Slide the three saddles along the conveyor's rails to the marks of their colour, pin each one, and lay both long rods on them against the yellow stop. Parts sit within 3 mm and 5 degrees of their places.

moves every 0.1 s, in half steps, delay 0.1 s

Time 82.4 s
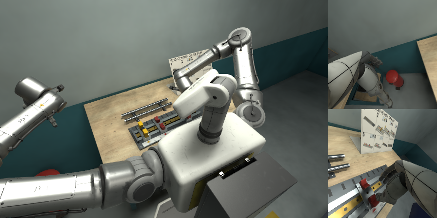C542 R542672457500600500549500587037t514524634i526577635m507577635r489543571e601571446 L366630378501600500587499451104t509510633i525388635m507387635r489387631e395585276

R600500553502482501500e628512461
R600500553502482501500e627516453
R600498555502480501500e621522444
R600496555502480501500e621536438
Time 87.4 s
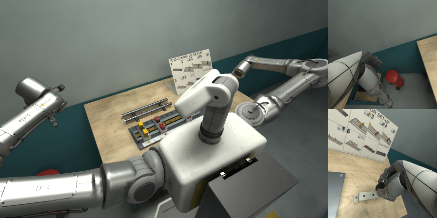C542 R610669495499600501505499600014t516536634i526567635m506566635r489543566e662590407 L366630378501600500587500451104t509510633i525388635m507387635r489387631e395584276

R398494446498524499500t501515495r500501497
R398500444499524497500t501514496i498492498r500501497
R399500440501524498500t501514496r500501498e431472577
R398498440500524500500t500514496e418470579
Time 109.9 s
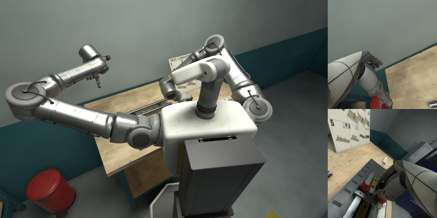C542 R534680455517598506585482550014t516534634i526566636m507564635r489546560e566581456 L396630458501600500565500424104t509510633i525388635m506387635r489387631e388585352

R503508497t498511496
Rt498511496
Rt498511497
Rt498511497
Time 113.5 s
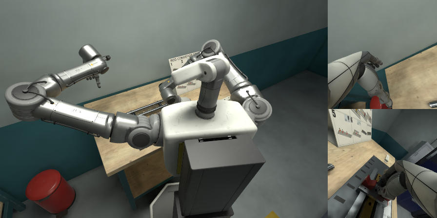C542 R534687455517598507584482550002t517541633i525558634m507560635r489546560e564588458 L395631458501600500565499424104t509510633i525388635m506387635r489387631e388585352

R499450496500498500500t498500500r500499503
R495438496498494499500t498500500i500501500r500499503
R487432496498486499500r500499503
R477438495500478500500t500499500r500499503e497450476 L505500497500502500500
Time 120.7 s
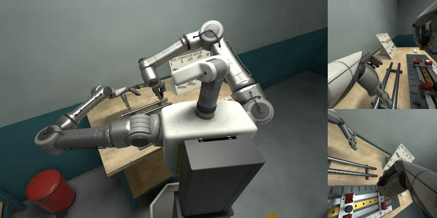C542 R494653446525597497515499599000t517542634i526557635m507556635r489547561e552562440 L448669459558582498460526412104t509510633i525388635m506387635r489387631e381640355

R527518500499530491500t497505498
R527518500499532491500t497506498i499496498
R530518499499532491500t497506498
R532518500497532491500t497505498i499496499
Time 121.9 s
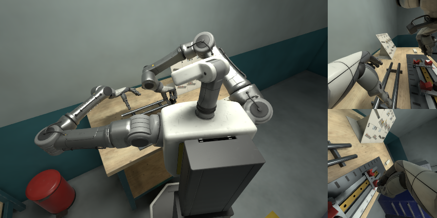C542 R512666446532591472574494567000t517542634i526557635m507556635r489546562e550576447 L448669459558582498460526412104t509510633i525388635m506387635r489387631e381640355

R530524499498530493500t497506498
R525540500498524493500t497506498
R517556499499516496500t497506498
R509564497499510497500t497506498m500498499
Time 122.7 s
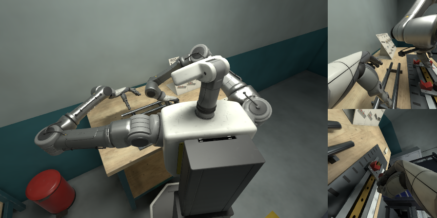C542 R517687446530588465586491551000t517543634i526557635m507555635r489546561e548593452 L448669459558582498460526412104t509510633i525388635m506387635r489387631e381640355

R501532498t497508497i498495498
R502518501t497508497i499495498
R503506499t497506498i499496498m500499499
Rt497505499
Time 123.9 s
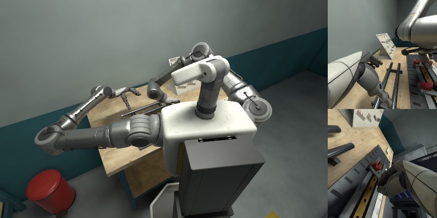C542 R517685445523593473586493551000t517543634i526557635m507555635r489546561e549589452 L448669459558582498460526412104t509510633i525388635m506387635r489387631e381640355

R517470506515500513500t497507497i499495498m500498499
R524478510515500511500t497506498
R534486513515500511500t497506498
R543492516515500513500t497506498i499496499
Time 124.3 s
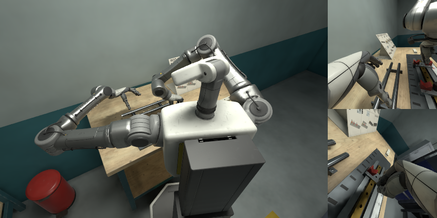C542 R520680448515598484586495551000t517542634i526556635m507555635r489546561e555580451 L448669459558582498460526412104t509510633i525388635m506387635r489387631e381640355

R549494518515500513500t497506498m500499500
R551496518513500513500t497506498
R548502520513500511500t497507497
R543512518513500511500t497507498e528488503
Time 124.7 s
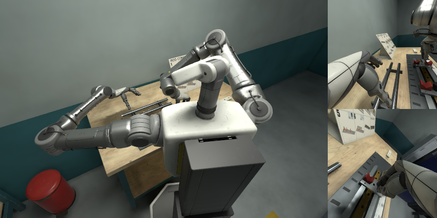C542 R530680453504600495586499551000t517542634i526556636m507555635r489546561e568573453 L448669459558582498460526412104t509510633i525388635m506387635r489387631e381640355

R532522512510500507500t497507498m500499499
R517528506t497507498m500498499
R508532502t497506498m500499499
R502530501t497506498
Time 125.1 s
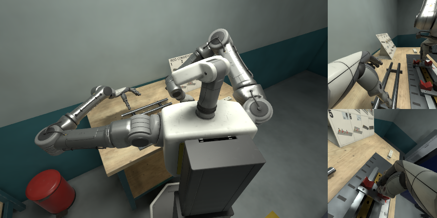C542 R534686455501600500586500551000t517542634i526557636m507555635r489546561e569575454 L448669459558582498460526412104t509510633i525388635m506387635r489387631e381640355

R501520498t497506498
Rt497506498
R503500497502500501500t497506498
Rt497506498i498496498
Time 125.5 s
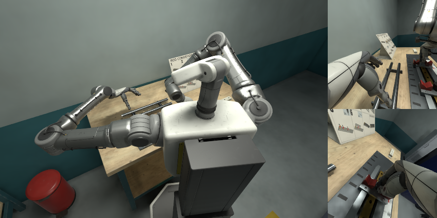C542 R534688455501600500586500550000t517542634i526557636m507555635r489546561e568577455 L448669459558582498460526412104t509510633i525388635m506387635r489387631e381640355

Rt497506498
Rt497506498
R503500499t497506498
R503504499t497506498
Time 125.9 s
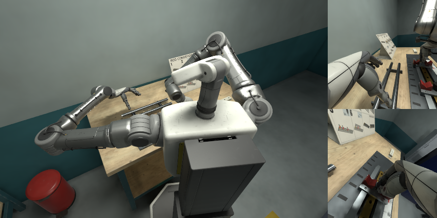C542 R534689455501600500586499550000t517543634i525557635m507555635r489546561e568577455 L448669459558582498460526412104t509510633i525388635m506387635r489387631e381640355

R501508498t497506498
R501508498t497506498
R503508499t497506498
R503506499t497506498
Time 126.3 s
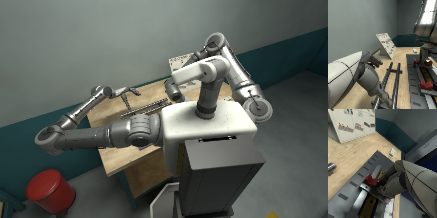C542 R534690455501600500586499551000t517543634i525557635m507555635r489546561e567578455 L448669459558582498460526412104t509510633i525388635m506387635r489387631e381640355

R503504499t497506498
Rt497506498
Rt497506498
Rt497506498
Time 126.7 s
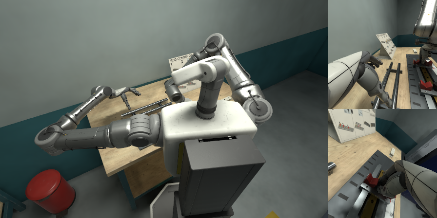C542 R534691455501600500586499551000t517543634i525557635m507555635r489546561e567579455 L448669459558582498460526412104t509510633i525388635m506387635r489387631e381640355

Rt497506498
Rt497506498
R503502499t497506498
Rt497506498
R503504497t497506498
R501504496t497506498
R503504497t497506498
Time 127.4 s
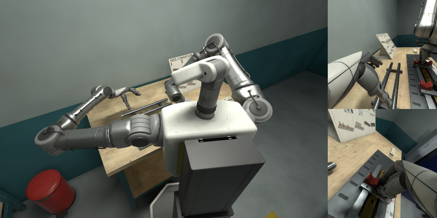C542 R534692455501600500586499550000t517543634i525557635m507555635r489546561e567580456 L448669459558582498460526412104t509510633i525388635m506387635r489387631e381640355

R503502499t497506498
Rt497506498
Rt497507497i499495498m500498499
Rt497508497r500501499
Rt497508497
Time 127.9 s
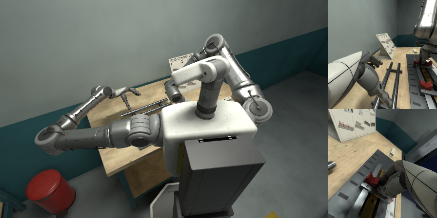C542 R534692455500600500586499551000t517543634i526556635m507555634r489546561e567580456 L448669459558582498460526412104t509510633i525388635m506387635r489387631e381640355

Rt499503499i499498499m500499500
R503500499t500500501i500501500m500501500r500499501
Rt500499500
Rt500499500i500501500m500501500
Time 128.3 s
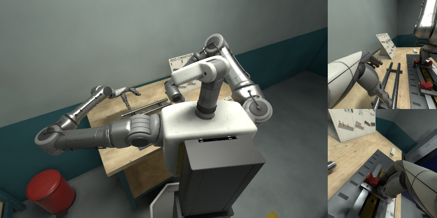C542 R534692455500600500586499550000t517542634i526558635m507556635r489546561e567580456 L448669459558582498460526412104t509510633i525388635m506387635r489387631e381640355

Rt500498500i500501500m500502500
Rt500497500i500502500m500503500
Rt499495500i500504500m500505500
Rt499494500i499505500m500505500
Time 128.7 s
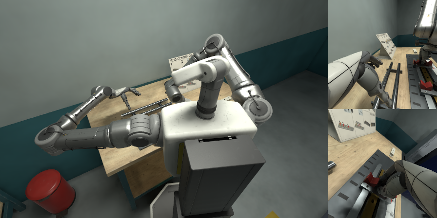C542 R534692455500600500586499550001t517541634i526559635m507558634r489546562e567580456 L448669459558582498460526412104t509510633i525388635m506387635r489387631e381640355

Rm500503500
Rt499496500m500501500
Rm500499500
Rt500498501
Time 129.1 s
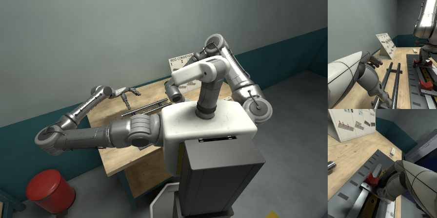C542 R534692455500600500586499550010t516536633i525563635m507562635r489546562e567580456 L448669459558582498460526412104t509510633i525388635m506387635r489387631e381640355

R501498498t499494501i500506500m500505500r500499503
R501496498t498490501i500511501m500510501r500499505
R501496498t498485500i501512500m500513500r500498507
Ri501507501m500509501r500499506
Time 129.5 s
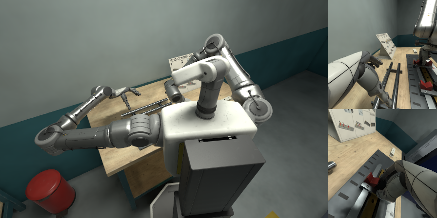C542 R534692455500600500586499550028t515527634i525573636m507570635r489544566e567580456 L448669459558582498460526412104t509510633i525388635m506387635r489387631e381640355

R503496499t500498500i501502500r500499504
Rt501503500r500500502
Rt501505500r500500501
R503492499r500500501
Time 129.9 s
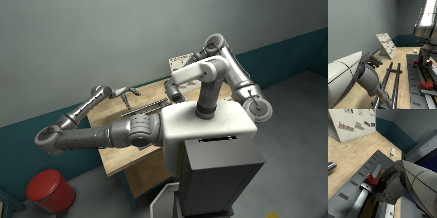C542 R534692455501600500586499551034t514525634i526575636m507575636r489543570e567580456 L448669459558582498460526412104t509510633i525388635m506387635r489387631e381640355

R503486499
R504482499
R504484499
R503490499
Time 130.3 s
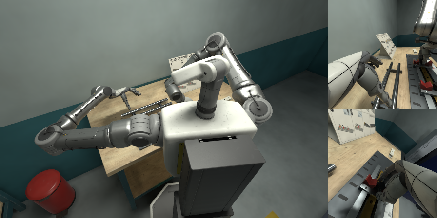C542 R534689456500600500586499550032t515527634i526575636m507575636r489543571e568578455 L448669459558582498460526412104t509510633i525388635m506387635r489387631e381640355

hold
hold
Rt500501500i500497500m500497500
Rt501505501i500494500m500494500
Rt501508501i500491500m500491500
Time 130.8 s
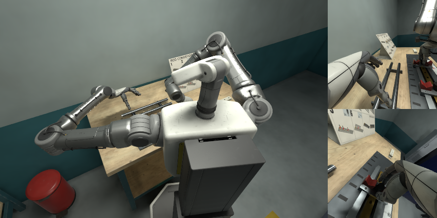C542 R534688456501600500586499550028t515528634i526572636m507572636r489543571e568577455 L448669459558582498460526412104t509510633i525388635m506387635r489387631e381640355

Rt502510500i500494500m500494500
Rt501505500i500494500m500494500
Rt500502499i499498499m500498499
Rt501508497i499495498m500496497r500500499
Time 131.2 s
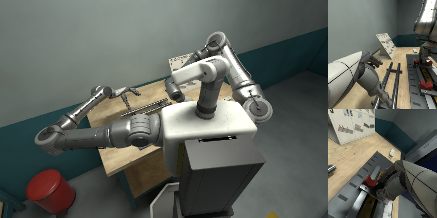C542 R534688456501600500586499550016t516533635i526566636m507566636r489543571e568577455 L448669459558582498460526412104t509510633i525388635m506387635r489387631e381640355

Rt501515495i498493498m499494497r500500497
Rt502518494i499492497m499493497
R503500499t501517494i498491497r500500497
Rt501516495r500500497
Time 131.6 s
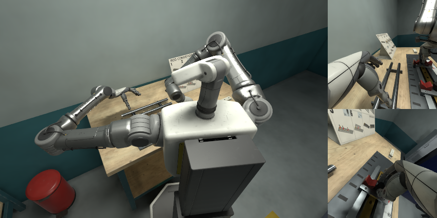C542 R534688456501600500586499550013t516536634i526566635m506564635r489543568e568577455 L448669459558582498460526412104t509510633i525388635m506387635r489387631e381640355

Rt501516495i498490497r500500497
R501498496t501515495r500500497
Rt501516495r500501497
Rt500516496r500501497
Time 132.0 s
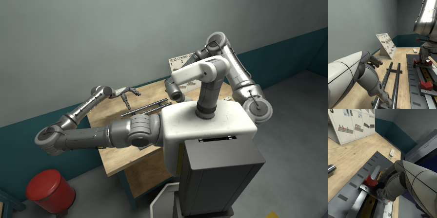C542 R534688455501600500586499550013t516536634i526566635m506564635r489543565e568577455 L448669459558582498460526412104t509510633i525388635m506387635r489387631e381640355

R503502499t500516496r500501497
R503504499t500516495
Rt500516495r500501498
Rt500516495
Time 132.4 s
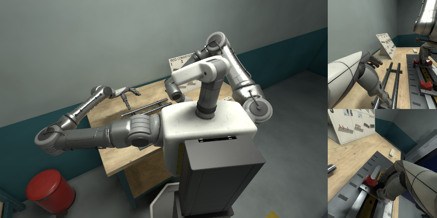C542 R534689455501600501586499551013t516536634i526566635m506564635r489545561e568577455 L448669459558582498460526412104t509510633i525388635m506387635r489387631e381640355

Rt500516495r500502499
Rt500516495
Rt500516495
Rt500516495
Rt500511497i499493498m500496499
Rt500503499i500498499m500499499
R503502499t500499500i500501500m500501500
hold
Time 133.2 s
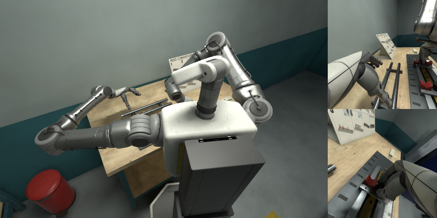C542 R534689455501600501586499550015t516535634i526567635m506565635r489547560e568578455 L448669459558582498460526412104t509510633i525388635m506387635r489387631e381640355

R503496499i500501500m500501500
R503474499t500499500i500501500m500501500
R503452499t500497500i500504500m500504500
R498432499500496500500t499493500i499507500m500508501r500498504
